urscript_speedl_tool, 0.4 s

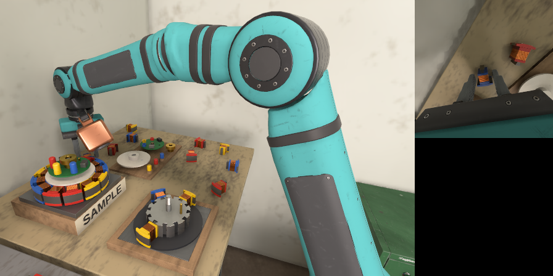R -345 378 650, 0 100 0, 83 0 55, 37. Base. Camera 408, 3 42 91, 100 -6 0

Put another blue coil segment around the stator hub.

speedl(in_tool([0.000, 0.000, -0.013, -0.01, -0.01, 0.00]), a=5)
rq_move(255)
set_base([0.000, 0.000, 0.000])
